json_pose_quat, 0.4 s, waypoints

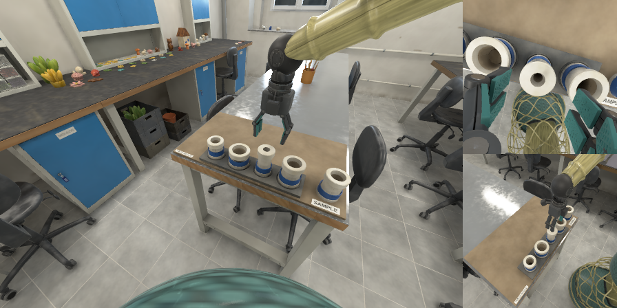R 598 -123 1077, 0 0 -100, -46 -89 0, 80. Base. Camera 134 1 1401, 74 1 -67, 2 -100 0
{"arm": {"position": [0.598, -0.123, 1.077], "rotation": [0.001, -0.972, 0.236, 0.000], "gripper": 0.080}, "base": [0.000, 0.000, 0.000]}

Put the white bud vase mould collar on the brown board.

{"arm": {"position": [0.602, -0.122, 1.003]}}
